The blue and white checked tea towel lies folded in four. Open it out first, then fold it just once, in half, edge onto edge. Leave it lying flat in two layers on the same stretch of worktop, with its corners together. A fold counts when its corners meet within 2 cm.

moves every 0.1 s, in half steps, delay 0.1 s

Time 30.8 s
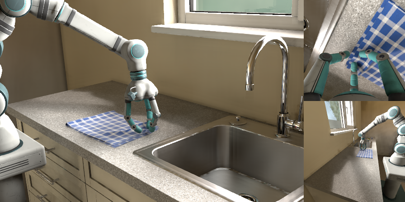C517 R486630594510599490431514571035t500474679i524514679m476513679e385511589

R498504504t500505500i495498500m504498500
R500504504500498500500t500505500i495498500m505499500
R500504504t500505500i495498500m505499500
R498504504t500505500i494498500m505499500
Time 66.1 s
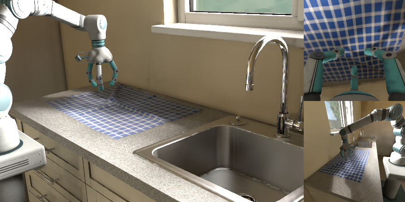C517 R434615699501600501500499600070t500455679i539522679m461522679e372514616

R491504395497492501500
R491504395497494501500
R493504394498494499500
R493506394498492499500
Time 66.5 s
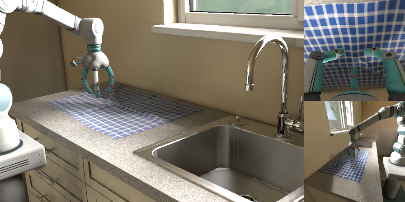C517 R432616676500600501495499600070t500455679i539522679m461522679e366508600

R494508396497492501500
R495514405497494501500
R494520416497496501500
R495528429
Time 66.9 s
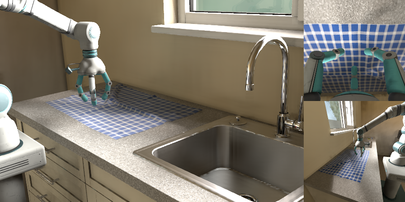C517 R431618653500600501489499599070t500455679i539522679m461522679e358505586

R498536442498498499500
R499542458
R499544473
R499534487
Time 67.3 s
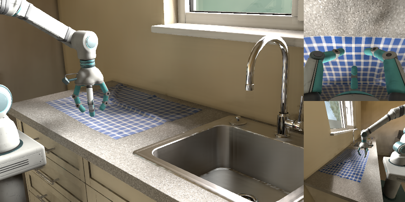C517 R430626640500600501487499599070t500455679i539522679m461522679e355505582

R500522496
R491510491
R479506484
R469506477
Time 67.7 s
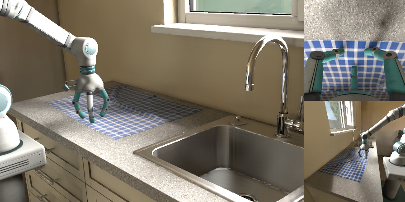C517 R429631638500600501487499599070t500456678i538523679m461522679e356506582

R462506472
R459504468t500499501
R461504469i503500501
R473498481
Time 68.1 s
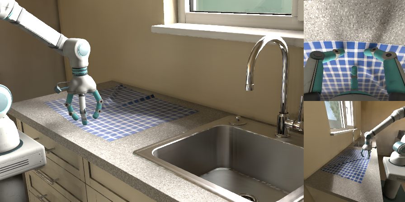C517 R422631632501600501488499599069t500456678i537523678m461522679e349506575

R486490496t500505501i497496501m505497500
R490472508t500511500i491494500m510494500
R486454516t500505498i494497498m506497498
R484444521t500515494i481489492m519489492
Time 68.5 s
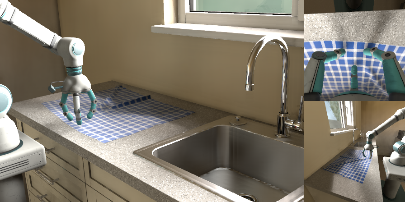C517 R418628631501600500488500599060t500461679i535520679m465520679e346506570

R484446521t500503499i496498499m503498499
R490466513t500511497i487493495m512493496
R498490505499500502500t500496503i505503504m495503504
Rt500502500i496498499m504498499
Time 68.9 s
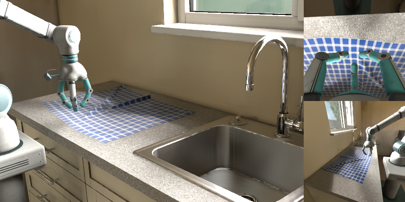C517 R415618635501600500488500599036t500471676i523513675m476514675e343506566

R500500500t500495503i507504504m493504504
R496498505i504502502m496502502
R477500536502508501500t500500501i500500501m500500501
R460500570501516503500t500500501i502501501m499501501
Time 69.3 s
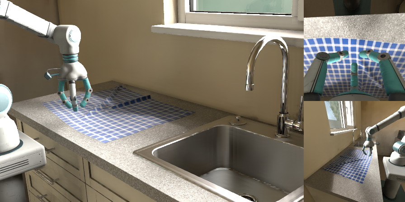C517 R415618635500600500488500599039t500469678i524514677m475514677e344506566

R451500583501520503500
R449498584503522503500t500499500
R448498586503522503500
R448500586503520503500
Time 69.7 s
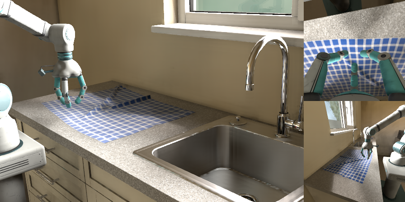C517 R404618652499600501502499600043t500469679i527516679m473516679e349505571

R449500584505520502500
R449498584505520502500
R448498586505520504500
R448500586505522504500
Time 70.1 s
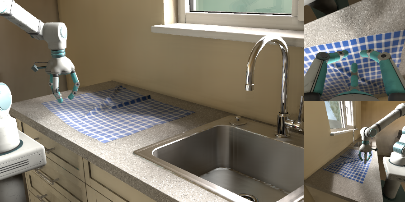C517 R395618668498600502516498599044t500468679i527516679m473516679e353505580

R450500587505522504500
R450500587505520504500
R449500584503520503500
R449500582503520503500
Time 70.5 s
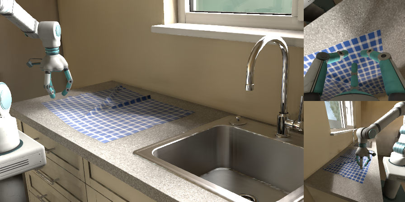C517 R382618690496600505533497594044t500468679i527516679m473516679e355506592

R454506578505518502500
R459514571505516502500
R468528556
R478540538
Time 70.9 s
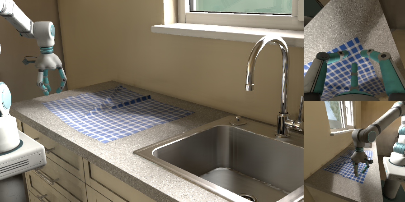C517 R372619705496600506545496589044t500468679i527516679m473516679e354508605

R489528519
R498508505
hold
hold
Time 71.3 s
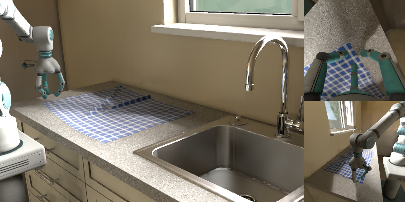C517 R368625712496600507547496588044t500468679i527516679m473516679e353511611

R497518501
R495534502
R495534502
R499520502t500505500i496498500m504497500
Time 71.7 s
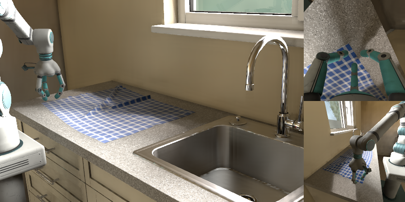C517 R368628712495600507547496588044t500468679i527516679m473516679e353511612

R501510498
Ri496498500m504497500
R502504496t500504500i496498500m504498500
R502504496i496498500m504498500
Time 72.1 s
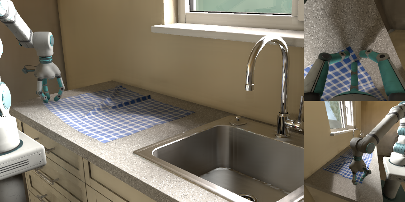C517 R368631712495600508547495588034t500474678i524514679m477513679e353512613

R502504496t500503501i496497500m504498500
R502504496t500503501i496497500m503497500
R502504495t500504500i496497500m504497500
Rt500504500i495498500m504497500
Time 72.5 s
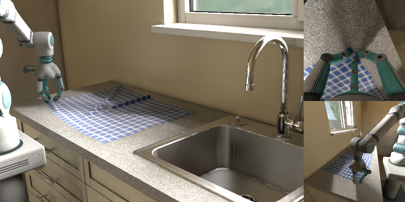C517 R368631712495600508547495588025t500478679i520511679m481512679e353512613

R502506496t500504500i495498500m504497500
R502506496t500504500i495498500m504496500
R502506496t500504500i495497500m499499500
R502504496t500504501i495497500
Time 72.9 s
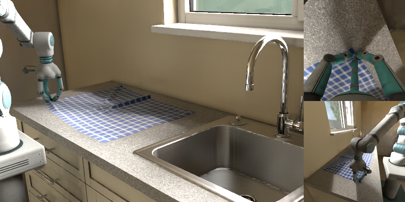C517 R368631711495600508547495588015t500483678i515509679m485510679e353511612

R502504495i495497499
Rt500504500i495497499
R503506497t500504500i495497499
R503504497t500504500i496497500
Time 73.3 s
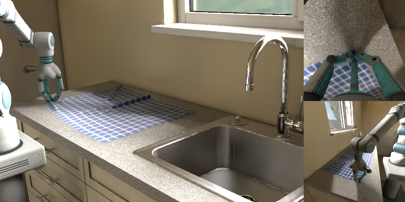C517 R369631711495600508546495588006t500489678i509505679m485509679e353511612

R502504496t500504501i496497500
Rt500504500i495496499
Rt500505500
Rt500505497i492493494m505497497
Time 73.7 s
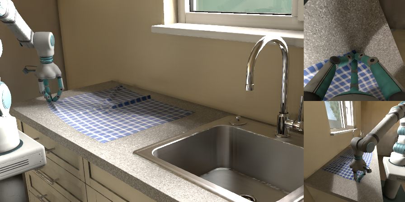C517 R369631710495600508546495588004t500492680i507506681m484510679e354511612

Rt500515491i479486484m518489489
Rt500524484i468479473m528484480
Rt500527481i465477468m531483476
Rt500526482m530483477
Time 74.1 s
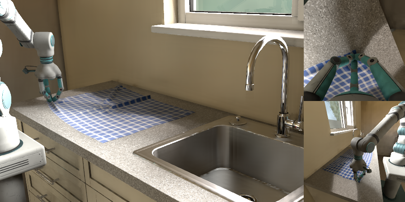C517 R369631710495600508546495588000t500494679i506506681m487507677e354511612

R491496496495498498500
R479486493488494492500
R467480490488492492500
R459482484494490495500
R454488481497488497500
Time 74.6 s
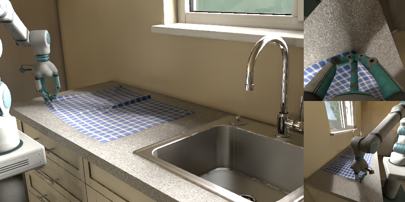C517 R365628709499600502543499590000t500494679i505506680m487507677e352511612

R452492480498488499500
R469494486497492501500
R489496495499496502500
hold
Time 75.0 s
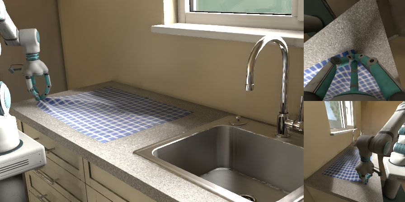C517 R356626705501600500536500593000t500494679i505506680m487507677e350510608

hold
hold
hold
R522492501502500501500
R549486503505500504500
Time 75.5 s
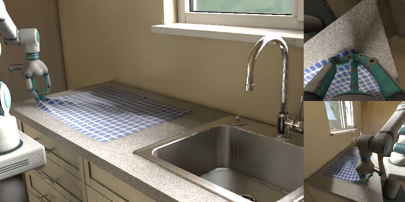C517 R356626705500600500535500594000t500494679i505506680m487507677e350510608

R576480506506500505500
R594478510508500506500
R601478510510500507500
R603478509510500507500
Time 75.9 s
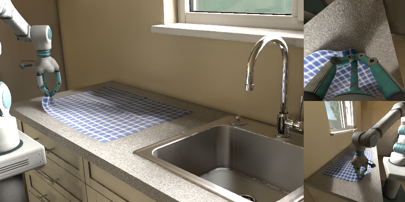C517 R368623706497600504535498594000t500494679i505506680m488507677e354509607

R603480505508500506500
R601480500508502506500
R601488486508502506500
R599494475508500506500
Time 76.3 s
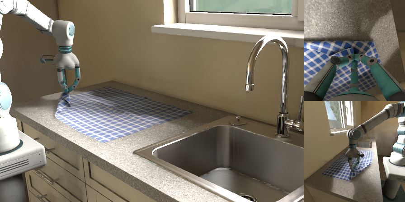C517 R393618708490599512536492593000t500494679i505506680m488507677e360510608

R597498465508500506500
R597498461510500507500
R598500459510500507500
R596502458508500506500
